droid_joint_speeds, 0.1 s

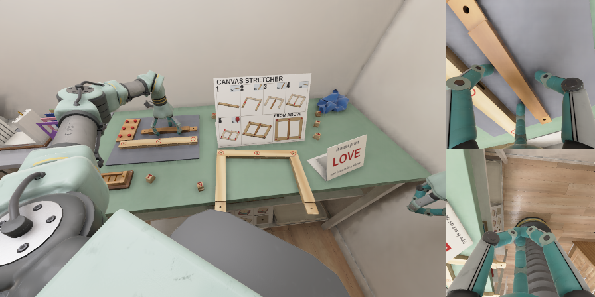R joints 95 57 -100 93 -119 101 -4, 510 -373 960, 0 0 -100, -99 -14 0, 0, tips 0 -6 146, 5 3 147, -5 3 147. L joints 82 59 -97 56 -112 90 2, 525 559 876, 0 0 -100, 84 54 0, 85, tips 0 36 147, 51 -29 147, -50 -29 147. Torso joints 389. Base. Head 27 48. Camera 97 36 1421, 59 30 -75, 45 -89 0

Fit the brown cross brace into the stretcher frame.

[0.00, 0.00, 0.00, 0.00, 0.00, 0.00, 0.00, 0.66, 0.000, 0.000, 0.000, 0.000, 0.000, 0.000, 0.000, 0.000, 0.000, 0.00, 0.00, 0.00, 0.00, 0.00, 0.00, 0.00, 0.47, 0.000, -0.056, 0.020, -0.107, 0.058, 0.000, 0.096, 0.063, 0.001, 0.000, 0.000, 0.000, 0.00, 0.00, 0.00]
